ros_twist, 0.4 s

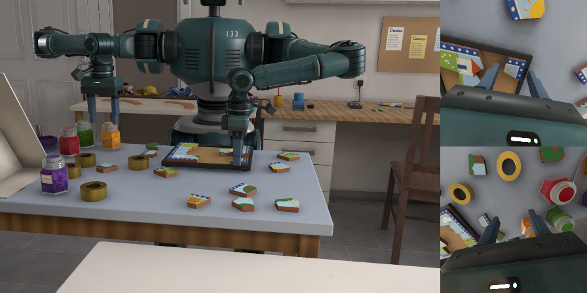R 311 -299 112, 0 0 -100, -24 -97 0, 61. L 391 86 32, 0 0 -100, 100 -9 0, 59. Base. Camera 1405 65 343, -96 -3 -27, -3 100 2

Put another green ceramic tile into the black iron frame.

right_twist: {linear: {x: 0.000, y: 0.000, z: 0.000}, angular: {x: 0.00, y: 0.00, z: 0.00}}
right_gripper: {position: 0.061}
left_twist: {linear: {x: -0.036, y: 0.052, z: 0.056}, angular: {x: 0.00, y: 0.00, z: 0.24}}
left_gripper: {position: 0.059}
cmd_vel: {linear: {x: 0.000, y: 0.000}, angular: {z: 0.000}}
